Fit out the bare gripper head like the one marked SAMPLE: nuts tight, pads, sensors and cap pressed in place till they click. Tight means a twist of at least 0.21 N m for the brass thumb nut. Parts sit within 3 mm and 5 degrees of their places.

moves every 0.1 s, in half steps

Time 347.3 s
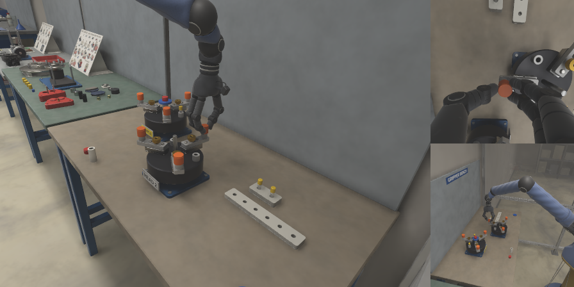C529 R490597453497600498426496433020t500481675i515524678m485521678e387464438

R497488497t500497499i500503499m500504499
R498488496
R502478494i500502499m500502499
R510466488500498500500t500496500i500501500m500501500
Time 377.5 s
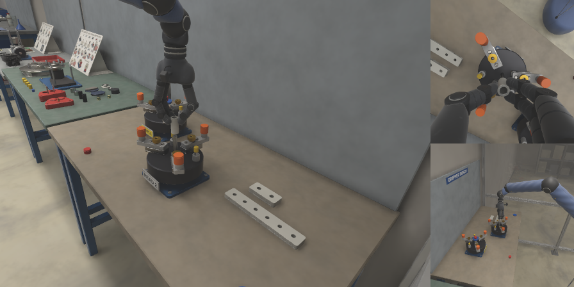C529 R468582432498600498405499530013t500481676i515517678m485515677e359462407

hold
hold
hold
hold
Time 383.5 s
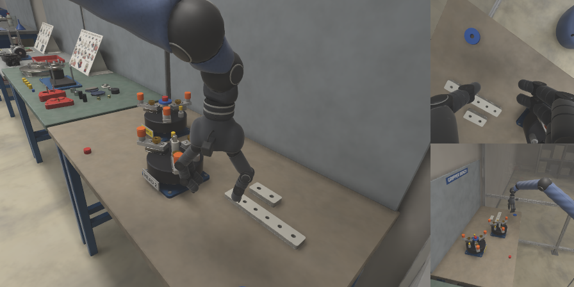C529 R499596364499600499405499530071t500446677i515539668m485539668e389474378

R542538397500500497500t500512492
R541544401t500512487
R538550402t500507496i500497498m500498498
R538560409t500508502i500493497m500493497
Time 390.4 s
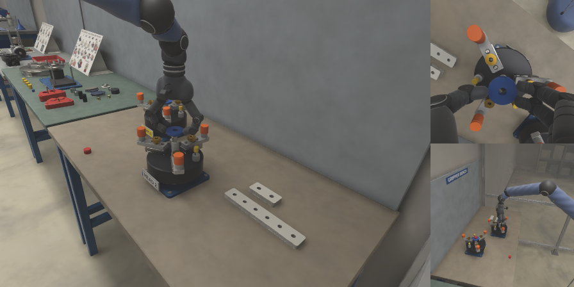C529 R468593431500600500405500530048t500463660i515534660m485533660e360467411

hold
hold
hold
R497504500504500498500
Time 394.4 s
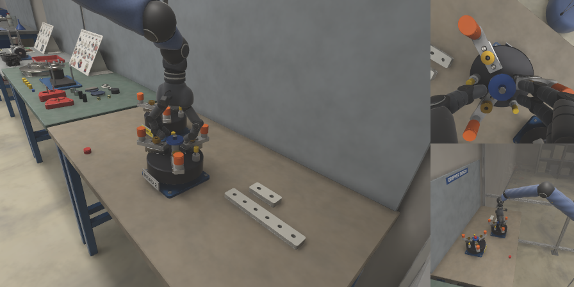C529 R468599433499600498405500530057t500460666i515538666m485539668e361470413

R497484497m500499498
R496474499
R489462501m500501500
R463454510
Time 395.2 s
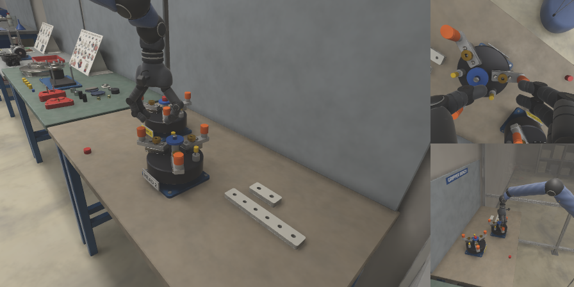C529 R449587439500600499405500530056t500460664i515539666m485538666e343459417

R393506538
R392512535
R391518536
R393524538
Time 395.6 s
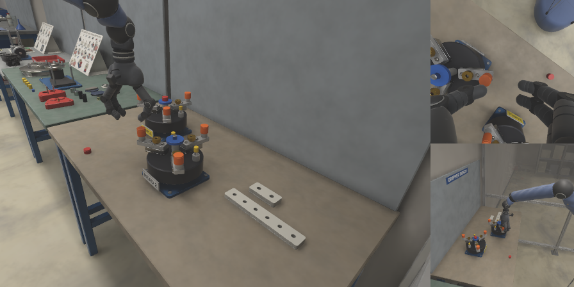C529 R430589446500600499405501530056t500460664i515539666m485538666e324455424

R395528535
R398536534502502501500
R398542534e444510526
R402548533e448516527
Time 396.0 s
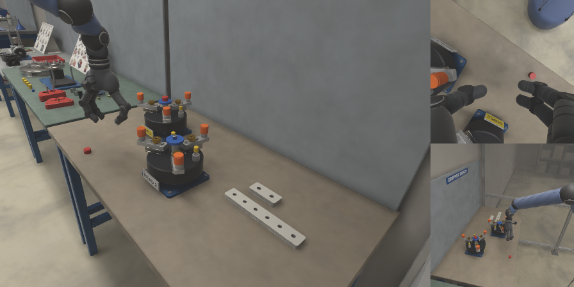C529 R405598455500600499405501531056t500460664i515539666m485538666e308456431

R406554531e450524531
R413564529e458532535
R419574528e466540537
R435580521e471556546
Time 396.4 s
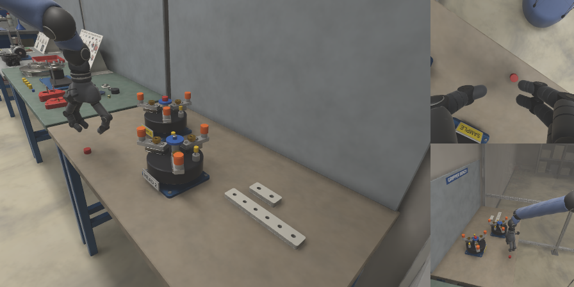C529 R389610461500600499405501531056t500460664i515539666m485538666e296461438

R452584514e471578559
R469572508e487570549
R486552504
R496524499503500500500
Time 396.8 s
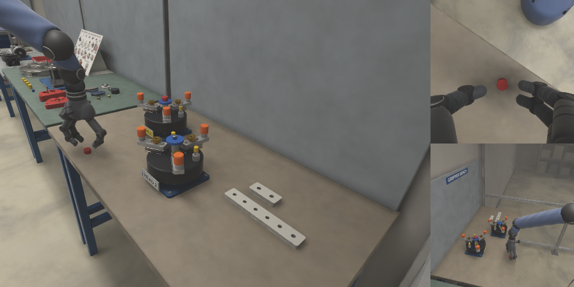C529 R380628464500600499405500530056t500460664i515539666m485538666e292473447

hold
hold
hold
R500504500t500501498i500497496m500498496
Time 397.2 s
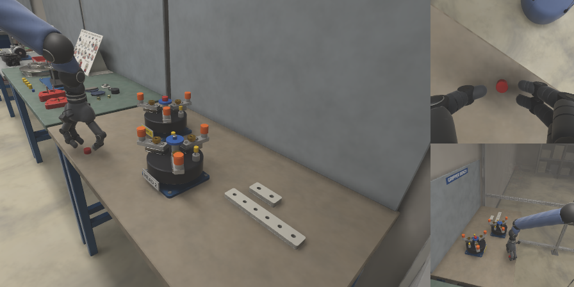C529 R380629464500600500405500530056t500460664i515539666m485538666e292474447

R500512500t500505494i500495494m500495494
R500516497i500495495
R498512496t500504496i500496497m500496497
R498510496i500496499m500496499
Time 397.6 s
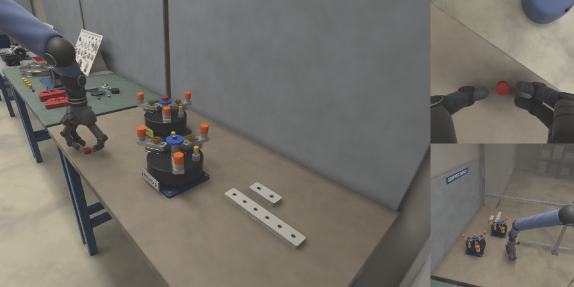C529 R380632464500600500405500530046t500465659i515533660m485533660e293476448

R498510499t500501500i500495500m500495500
R498508499t500502500i500495500m500495500
R498506499t500503500i500495500m500495500
R498502499i500495500m500495500
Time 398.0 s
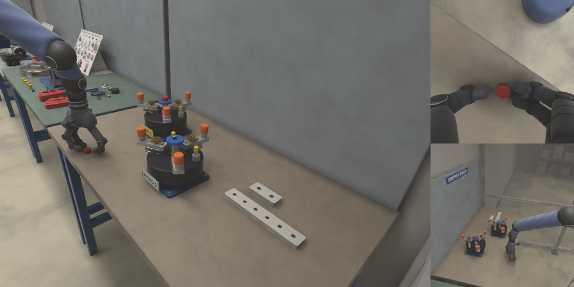C529 R380634464500600500405500530039t500467658i515528660m485528660e294478449

R498502499t500506500i500495500m500495500
Ri500495500m500495500
Rt500505500i500495500m500495500
Rt500504500i500495500m500495500
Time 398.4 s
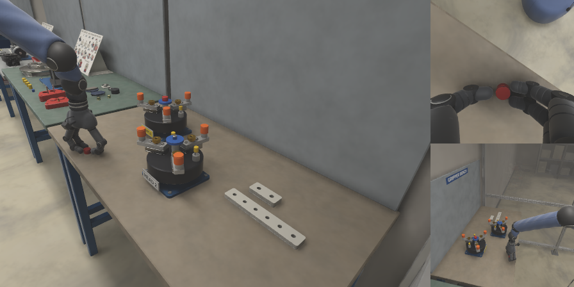C529 R380635464500600500405500530028t500472658i515522660m485522660e294478449

Rt500504500i500495500m500495500
Rt500504500i500495500m500495500
Rt500504500i500495500m500495500
Rt500501500i500499500m500495500
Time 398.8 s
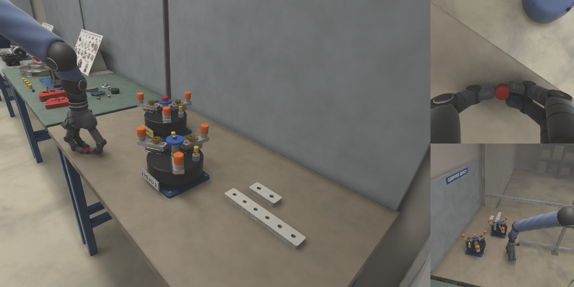C529 R380635464500600500405500530019t500476659i515518660m485517660e294478449

Rt500499500i500501500m500495500
Rm500499500
Rt500504498i500496498m500499499
Rt500507497i500495498m500498498
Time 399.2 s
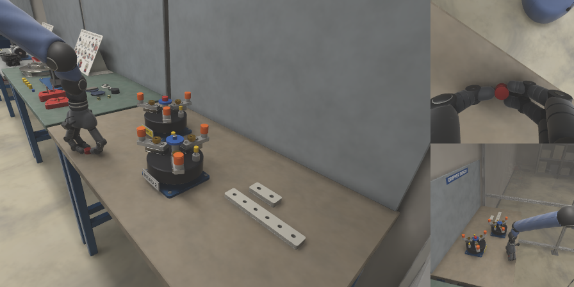C529 R380635464500600500405500530018t500475659i515518660m485514660e294478449

Rt500506498
hold
Rt500505498i500495498m500497498
R498494499t500506498i500494498m500496498
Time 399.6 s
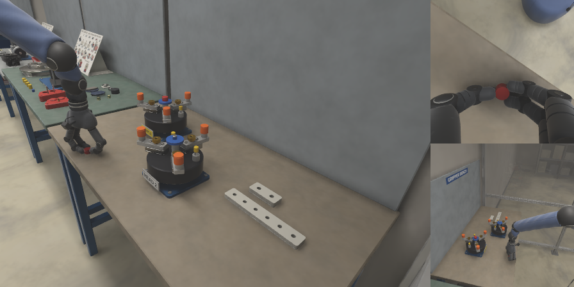C529 R380635464500600500405500530016t500478658i515517660m485514660e294478449

R500478497
R501456496i500493497m500495498
R509428492
R522410490
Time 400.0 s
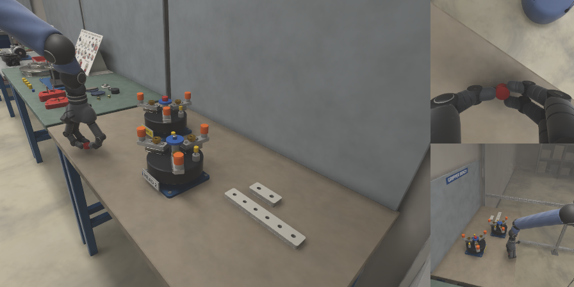C529 R381629463500600500405500530015t500478658i515517661m485514660e292473447

R541402485t500506498e530452465
R558408478499500502500t500507497i500492496m500494497e548454462
R574418471500500503500
R583428470t500508497i500491496
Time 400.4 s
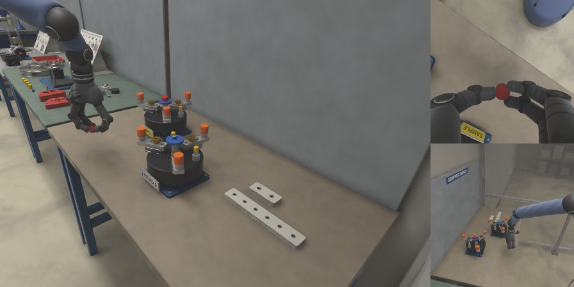C529 R393608459499600500405499530015t500478658i515517661m485514660e299463438

R588438467500500503500
R592444465t500507498
R598454462t500505498i500492496m500495497
R600460462502500501500t500506498
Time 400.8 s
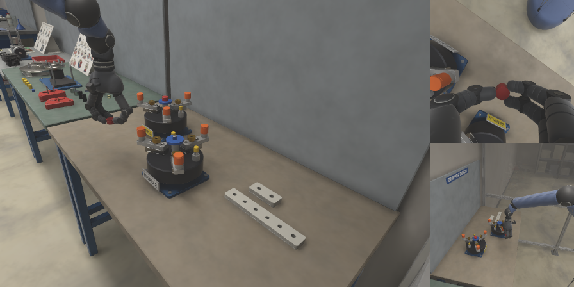C529 R413597452498600500405498530015t500478658i515517661m485514660e315459432

R600466462500500503500m500494497
R603470461e607508457
R603476461502500501500t500507497i500491495e605512455
R603480459502500501500e607520454
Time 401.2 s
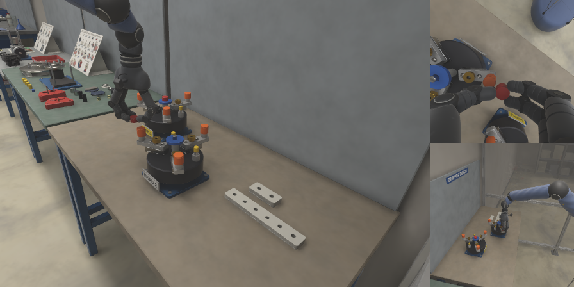C529 R436591444495600501405495530015t500478658i515517661m485514660e336459422

R603488459502500501500t500508497m500493496
R604492460
R600500462502500501500
R588508467
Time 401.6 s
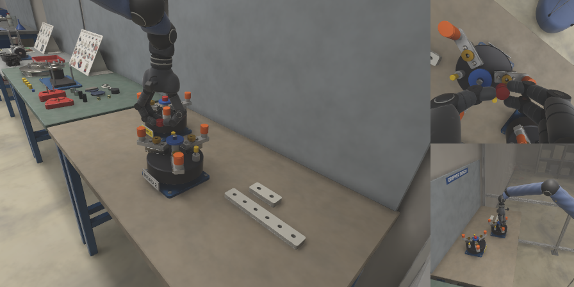C529 R458590436493600501405493530015t500478658i515517661m485514660e356464412

R563516475
R533518486t500506498m500494497
R510508495t500507497m500493496
R500500497t500505499i500492496m500495498
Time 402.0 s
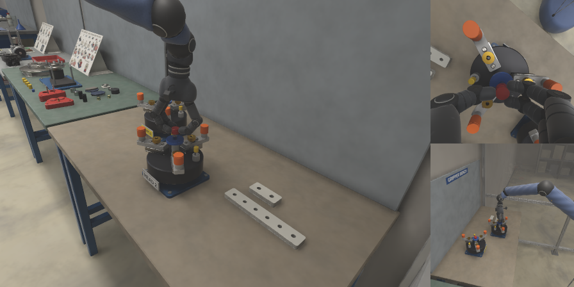C529 R468594433493600501405493530015t500478658i515517661m485514660e365469408

hold
hold
Rt500505498
hold
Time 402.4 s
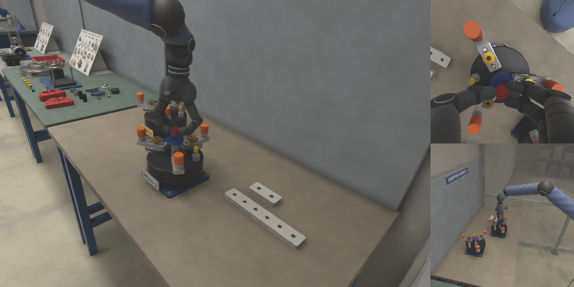C529 R468594432493600501405493530015t500478659i515517661m485514660e365470408

R497500500
R493508502
R493516502498500499500
R494518500
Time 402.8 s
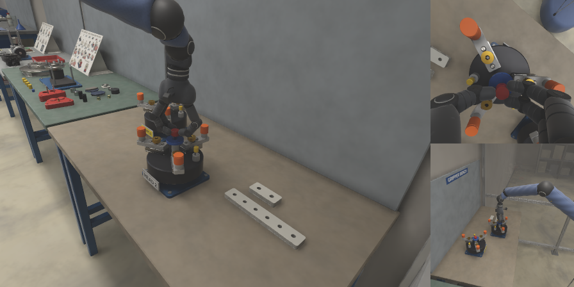C529 R467596433494600501405494530015t500478659i515517661m485514660e365471410

R498512499
R498508499t500506498i500492496m500495497
Rt500507498i500491496
Ri500490495m500494496
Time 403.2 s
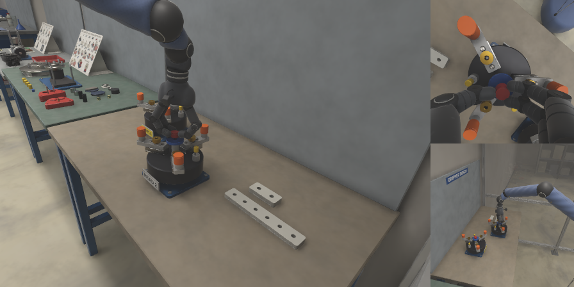C529 R467598433494600500405494530015t500478658i515517660m485513660e365472410

hold
R497496500
R497500500t500507497
R497504500500500503500
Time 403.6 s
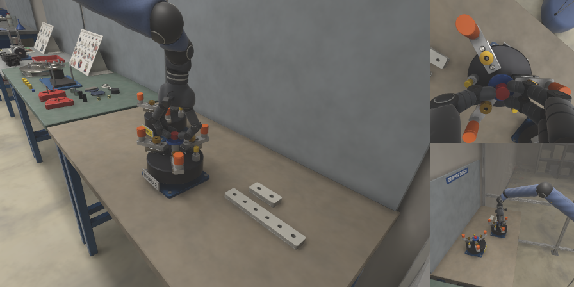C529 R467599433494600501405494530015t500478658i515517661m485513660e365472411

R500506500500500506500
R500508500502500507500
R500510500503500505500
R497510500503500505500
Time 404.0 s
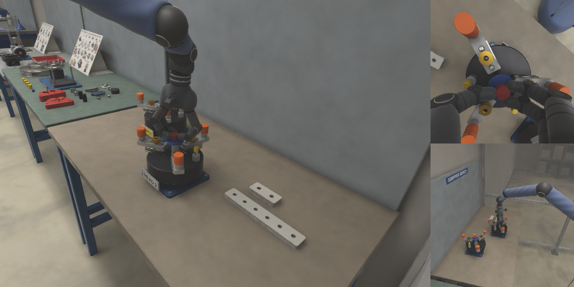C529 R467600433490600502405490530015t500479657i515518660m485513659e369473407

hold
R497508500500500500500
R496502502498500496500t500508498i500491496
R496496502497500495500
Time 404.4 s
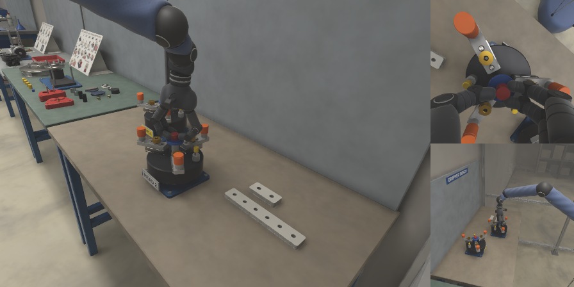C529 R467600433491600502405491530015t500478657i515518660m485513659e368473408

R499488502498500496500
R497484500500500497500
hold
hold
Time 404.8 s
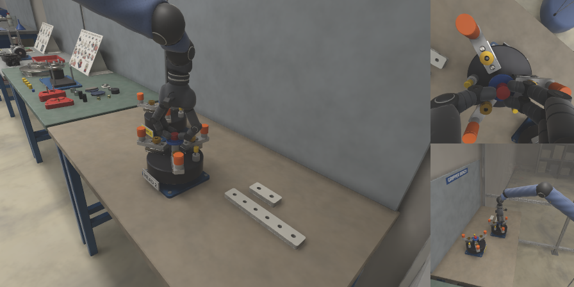C529 R468599433493600501405493530015t500479658i515518661m485513660e366472410

hold
Rt500504498i500495498m500497499
R497486500t500500499i500501500m500501500
Rt500499500i500502500m500502500
Rt500497500i500503500m500503500
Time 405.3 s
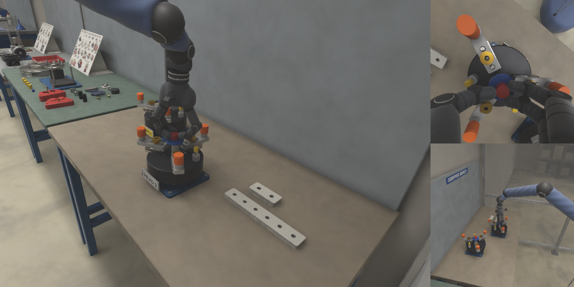C529 R468598433493600501405493530016t500478659i515519662m485514660e365472410

R497490500t500496500i500504500m500504500
R497490500t500493500i500508499m500511500
R498478499t500493500m500511500
R497462497t500497500m500509500
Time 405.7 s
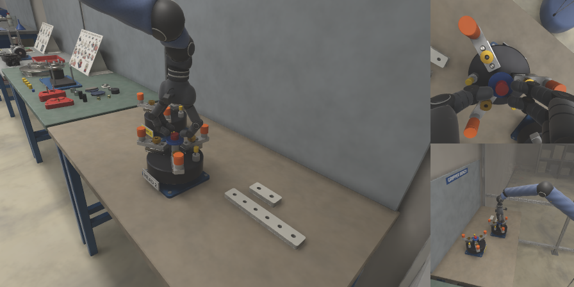C529 R468596433493600501405493530031t500471659i515526661m485523660e365471409

R497440497i500502499
R497422497
R497410497
R497410497
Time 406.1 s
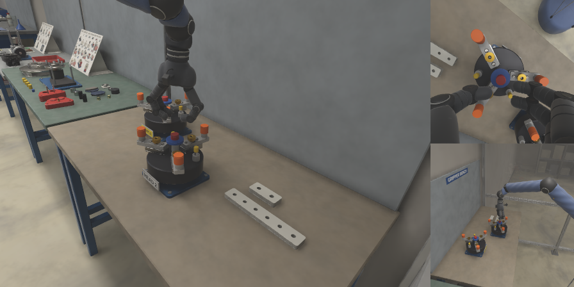C529 R467581433493600501405493530034t500471659i515528660m485527660e363463404

R497428497
R498452499
R498476499
R498490499
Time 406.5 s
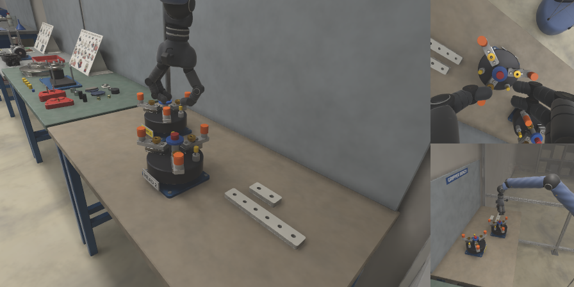C529 R468570433493600501405493530034t500471659i515528660m485527660e362458399

hold
hold
hold
hold
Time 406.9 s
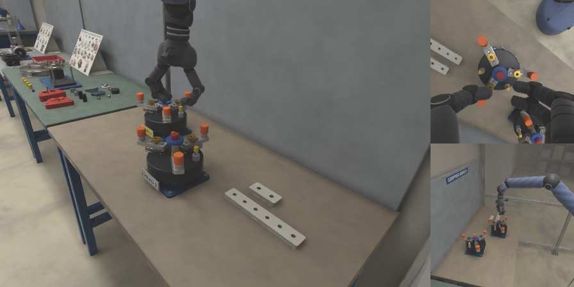C529 R468570433493600501405493530034t500471659i515528660m485527660e363458399

hold
hold
hold
hold
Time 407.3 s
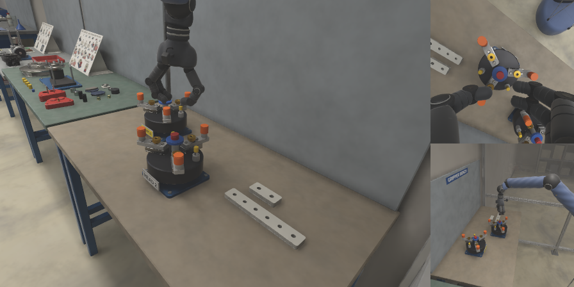C529 R468570433493600501405493530034t500471659i515528660m485527660e363458399

done
